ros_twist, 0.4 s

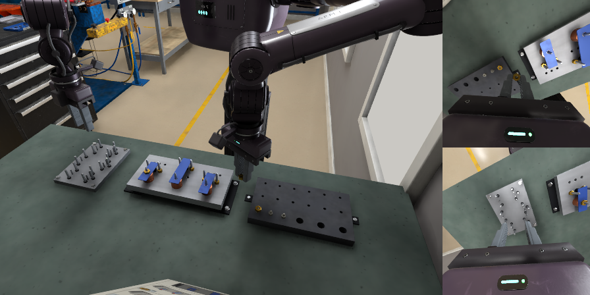R 454 -251 161, 0 0 -100, 7 100 0, 38. L 384 211 123, 0 0 -100, -33 -94 0, 16. Base. Camera 824 395 571, -69 -38 -61, -49 87 0

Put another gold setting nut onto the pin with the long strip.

right_twist: {linear: {x: 0.000, y: -0.001, z: 0.000}, angular: {x: 0.00, y: 0.00, z: 0.00}}
right_gripper: {position: 0.038}
left_twist: {linear: {x: 0.046, y: -0.192, z: 0.003}, angular: {x: 0.00, y: -0.01, z: -0.48}}
left_gripper: {position: 0.010}
cmd_vel: {linear: {x: 0.000, y: 0.000}, angular: {z: 0.000}}
